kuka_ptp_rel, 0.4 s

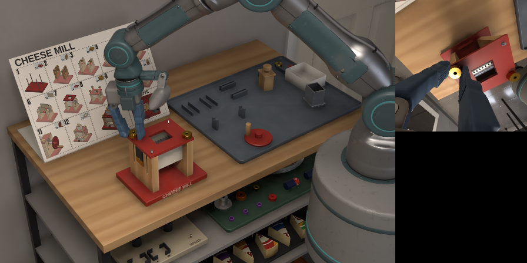R joints -45 44 84 0 58 -92, 464 425 153, -7 -8 -99, -68 -73 11, 24. Torso joints 269. Base. Camera -759 1073 1165, 67 -46 -59, -56 -83 1

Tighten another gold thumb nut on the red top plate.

PTP_REL {A1 0.40, A2 -0.06, A3 0.13, A4 2.79, A5 -0.47, A6 22.37}
GRIP(0.0)
